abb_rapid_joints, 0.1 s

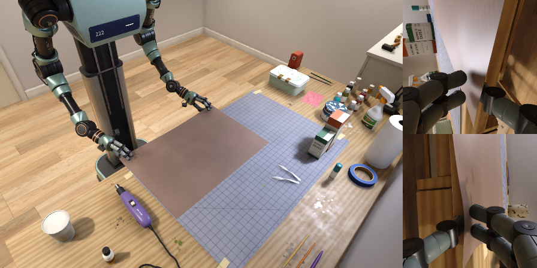R joints -35 2 86 137 -26 -138, 350 -178 5, 90 30 -32, 34 0 94, 0, tips 0 -10 146, 12 7 148, -12 7 148. L joints -34 5 85 -131 -26 139, 351 342 5, 90 31 -32, -34 0 -94, 5, tips 0 11 145, 12 -11 146, -12 -11 146. Torso joints 796. Camera 1114 -515 916, -49 52 -70, 70 71 4
T_ROB_R: MoveAbsJ [-34.6,1.8,85.8,136.9,-25.7,-137.8], vmax, fine, tool0;
T_ROB_R: g_MoveTo 0.0;
T_ROB_R: Set_thumb [0.0,-9.6,146.4];
T_ROB_R: Set_index [11.5,7.5,147.8];
T_ROB_R: Set_middle [-11.5,7.5,148.2];
T_ROB_L: MoveAbsJ [-34.3,5.0,85.3,-131.0,-25.5,139.0], vmax, fine, tool0;
T_ROB_L: g_MoveTo 5.0;
T_ROB_L: Set_thumb [0.0,10.7,145.2];
T_ROB_L: Set_index [11.5,-11.4,146.2];
T_ROB_L: Set_middle [-11.5,-11.5,146.2];
Set_torso [796.5];

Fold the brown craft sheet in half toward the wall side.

T_ROB_R: MoveAbsJ [-34.9,1.8,86.5,136.3,-25.4,-137.1], vmax, fine, tool0;
T_ROB_R: Set_thumb [0.0,-4.3,145.4];
T_ROB_R: Set_index [11.5,1.6,146.8];
T_ROB_R: Set_middle [-11.5,0.3,147.1];
T_ROB_L: MoveAbsJ [-34.7,5.0,86.2,-130.2,-25.2,138.1], vmax, fine, tool0;
T_ROB_L: g_MoveTo 0.4;
T_ROB_L: Set_thumb [0.0,6.8,145.2];
T_ROB_L: Set_index [11.5,-7.4,146.2];
T_ROB_L: Set_middle [-11.5,-7.5,146.2];
